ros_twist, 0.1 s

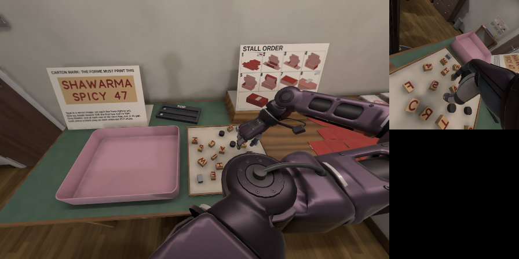R 135 -393 120, -3 -1 -100, 56 83 -3, 24, tips 13 14 104, 13 65 105, 5 37 63, -9 34 55, -18 33 50. Base. Head -49 49. Camera 99 -62 524, 43 -50 -75, -76 -65 0

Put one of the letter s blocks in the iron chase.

twist: {linear: {x: -0.006, y: 0.054, z: -0.137}, angular: {x: 0.00, y: -0.08, z: 0.40}}
gripper: {position: 0.027}
thumb: {thumb_x: 0.000, thumb_y: 0.000, thumb_z: 0.000}
index: {index_x: 0.000, index_y: 0.000, index_z: 0.000}
middle: {middle_x: 0.000, middle_y: 0.000, middle_z: 0.000}
ring: {ring_x: 0.000, ring_y: 0.000, ring_z: 0.000}
little: {little_x: 0.000, little_y: 0.000, little_z: 0.000}
cmd_vel: {linear: {x: 0.000, y: 0.000}, angular: {z: 0.00}}
head: {pan: 0.00, tilt: 0.00}
